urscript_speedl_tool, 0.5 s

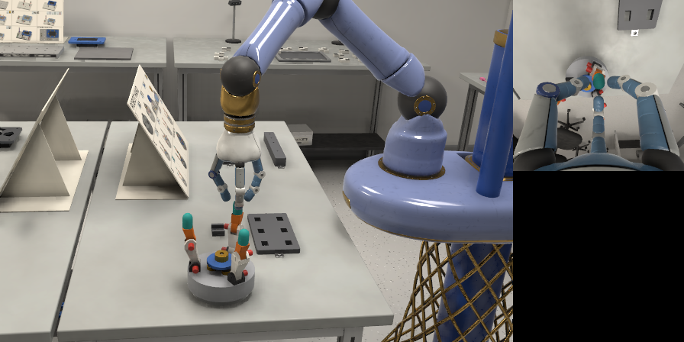R -15 525 1099, 1 100 2, 91 0 -42, 32, tips 0 -24 146, 21 12 146, -20 12 146. Base. Camera 1526, 2 39 92, 100 -4 0

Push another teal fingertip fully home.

speedl(in_tool([-0.120, 0.073, -0.052, 0.00, -0.03, 0.00]), a=5)
rq_move(196)
set_thumb([0.000, 0.000, 0.000])
set_index([0.000, 0.000, 0.000])
set_middle([0.000, 0.000, 0.000])
set_base([0.000, 0.000, 0.000])
